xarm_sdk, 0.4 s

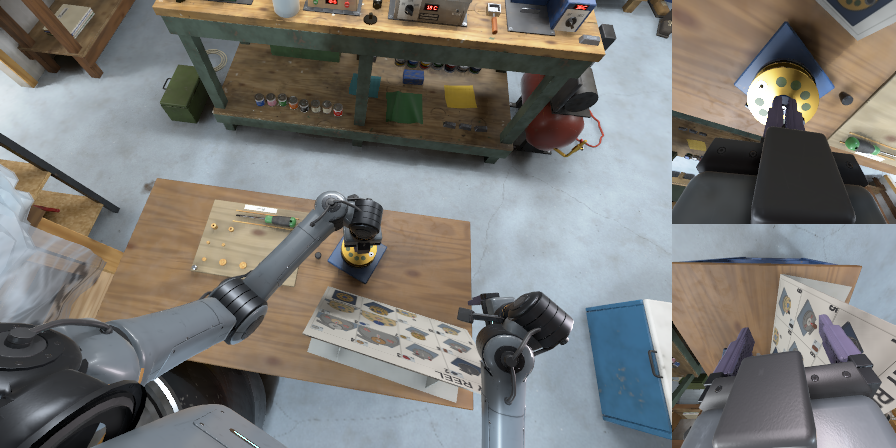R 401 -246 198, 0 0 -100, -86 -52 0, 94. L 474 92 94, 1 0 -100, -54 84 -1, 8. Base. Camera 210 27 912, 33 18 -93, 47 -88 0
right.set_servo_cartesian([401.3, -245.5, 198.4, 180.0, 0.0, -59.0])
right.set_gripper_position(850)
left.set_servo_cartesian([474.4, 91.8, 94.3, -179.5, 0.2, -147.7])
left.set_gripper_position(71)
base.move(0.0, 0.0, 0.0)

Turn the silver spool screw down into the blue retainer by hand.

right.set_servo_cartesian([401.1, -245.4, 198.3, 180.0, 0.1, -59.0])
left.set_servo_cartesian([474.4, 91.8, 94.3, -179.6, 0.2, -147.8])
left.set_gripper_position(206)
